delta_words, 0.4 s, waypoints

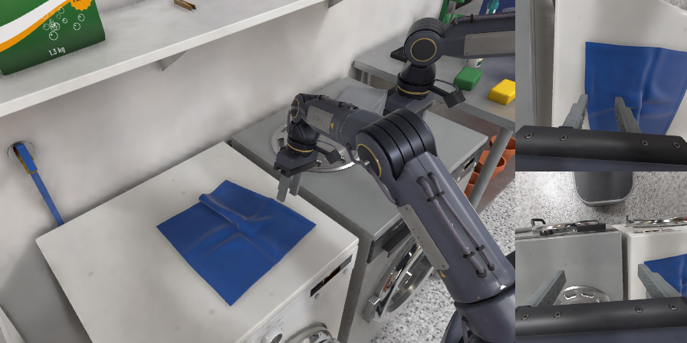R 295 522 688, 0 100 0, -75 0 -66, 110. L 53 686 699, -22 95 -21, -66 -30 -69, 41. Camera 757, -2 66 75, 100 3 0

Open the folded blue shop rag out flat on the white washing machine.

R right 0 tipaway 0 L left 95 up 8 away 7 tipaway 15 cw 3 open 7
